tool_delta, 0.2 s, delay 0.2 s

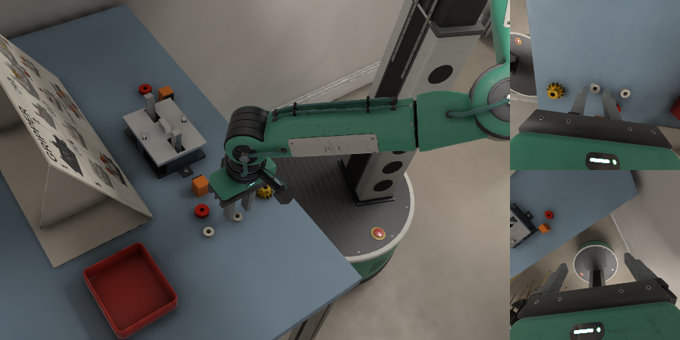R -63 672 1047, 0 100 0, -25 0 97, 110. L 70 858 568, 0 100 0, -81 0 -58, 30. Base. Camera 889, 9 79 61, 99 -12 0

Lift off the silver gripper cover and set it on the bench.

R500500500500500500500 L439508438500500500500 B500500500
